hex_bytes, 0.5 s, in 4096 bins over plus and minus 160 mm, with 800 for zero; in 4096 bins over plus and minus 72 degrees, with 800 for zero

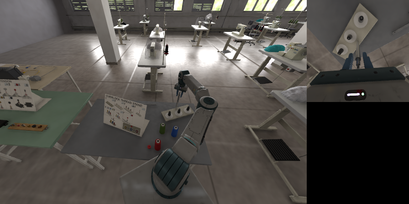R 250 643 755, 0 100 0, -86 0 51, 30. Base. Head -27 44. Camera 867, 0 70 72, 100 0 0

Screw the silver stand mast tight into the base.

7FD8007FA8007FF7F8FFF800800800800800
